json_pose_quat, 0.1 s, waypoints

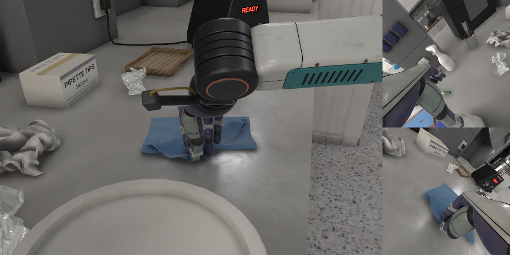R 475 -551 16, 2 -3 -100, 50 -86 4, 0, tips 14 37 122, 21 52 120, 4 50 123, -13 48 120, -28 55 107. L 566 -93 227, 0 0 -100, -100 0 0, 93, tips 15 10 122, 21 -103 119, 4 -105 123, -13 -106 119, -28 -102 98. Camera 321 -93 326, 28 -83 -48, -95 -32 -2
{"right": {"position": [0.475, -0.551, 0.016], "rotation": [0.019, 0.965, 0.260, 0.006], "gripper": 0.000, "thumb": [0.014, 0.037, 0.122], "index": [0.021, 0.052, 0.120], "middle": [0.004, 0.050, 0.123], "ring": [-0.013, 0.048, 0.120], "little": [-0.028, 0.055, 0.107]}, "left": {"position": [0.566, -0.093, 0.227], "rotation": [0.000, 0.708, -0.706, 0.000], "gripper": 0.093, "thumb": [0.015, 0.010, 0.122], "index": [0.021, -0.103, 0.119], "middle": [0.004, -0.105, 0.123], "ring": [-0.013, -0.106, 0.119], "little": [-0.028, -0.102, 0.098]}}

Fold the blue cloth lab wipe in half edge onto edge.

{"right": {"position": [0.478, -0.555, 0.035], "rotation": [0.021, 0.966, 0.259, 0.005], "thumb": [0.015, 0.043, 0.122], "index": [0.021, 0.049, 0.119], "middle": [0.004, 0.048, 0.123], "little": [-0.028, 0.053, 0.107]}, "left": {"position": [0.566, -0.094, 0.227], "rotation": [0.000, 0.707, -0.707, 0.000]}}
